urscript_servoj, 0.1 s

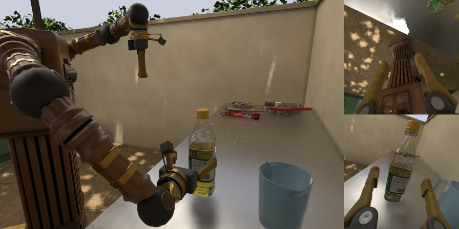R joints 61 69 64 57 -137 75 38, 482 -479 1053, 70 72 0, 72 -70 0, 100. L joints 109 -13 92 65 -73 -95 -107, 420 -149 1277, 0 0 -100, -11 -99 0, 62. Torso joints 585. Camera 260 -971 1329, 31 92 -26, 94 -33 -3
servoj([1.0720, 1.2079, 1.1205, 1.0018, -2.3846, 1.3141, 0.6591]) # right
rq_move(0) # right
servoj([1.9010, -0.2302, 1.6073, 1.1278, -1.2807, -1.6634, -1.8736]) # left
rq_move(96) # left
set_torso([0.585])

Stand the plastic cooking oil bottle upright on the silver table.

servoj([1.0738, 1.2165, 1.1166, 0.9983, -2.3879, 1.3283, 0.6649]) # right
